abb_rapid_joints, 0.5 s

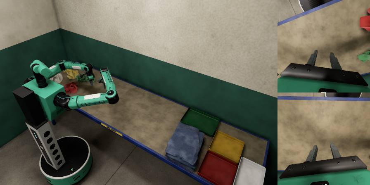R joints 109 60 -99 112 102 -94 43, 524 -307 248, 0 -1 -100, -16 99 -1, 44. L joints 90 5 -79 92 91 -102 56, 516 -93 230, 0 1 -100, 51 86 1, 43. Torso joints 602. Base. Camera -638 -1425 1470, 66 41 -63, 53 -85 0
T_ROB_R: MoveAbsJ [109.5,59.6,-98.9,112.4,101.7,-93.9,43.3], vmax, fine, tool0;
T_ROB_R: g_MoveTo 44.2;
T_ROB_L: MoveAbsJ [90.4,5.3,-78.7,92.0,90.5,-101.6,56.1], vmax, fine, tool0;
T_ROB_L: g_MoveTo 43.5;
Set_torso [601.6];
Set_base [0.0,0.0,0.0];

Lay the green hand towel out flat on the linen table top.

Set_base [22.2,44.0,-1.6];
